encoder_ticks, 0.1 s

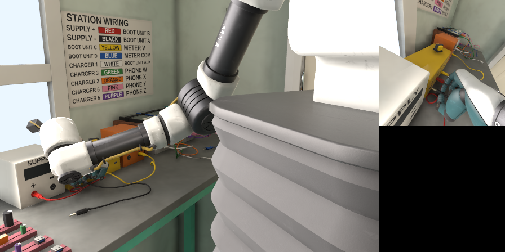R joints -5 34 77 -7 -96 145, 256 -612 22, 13 -34 -93, -79 -61 11, 0, tips 18 35 106, 19 57 108, 6 44 65, -10 43 57, -21 41 52. Torso joints 433. Base. Camera 323 219 361, -40 -89 -23, -91 41 0
1996,2439,2926,1963,960,3692,0,18,35,106,19,57,108,6,44,65,-10,43,57,-21,41,52,433,0,0,2048

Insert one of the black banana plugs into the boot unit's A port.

1996,2441,2919,1958,977,3687,0,19,40,104,20,53,106,6,45,64,-10,43,57,-22,42,52,433,0,0,2048
